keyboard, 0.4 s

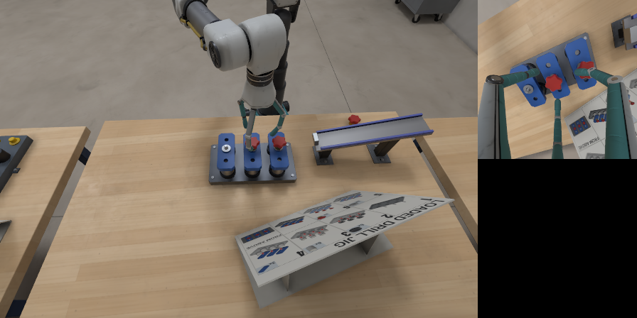R 39 518 422, 0 100 0, 61 0 -79, 85, tips 0 -50 200, 42 24 200, -41 25 200. Base. Camera 679, -2 84 54, 100 3 0

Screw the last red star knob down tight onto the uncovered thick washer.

> d81 r12 w36 q26 z5
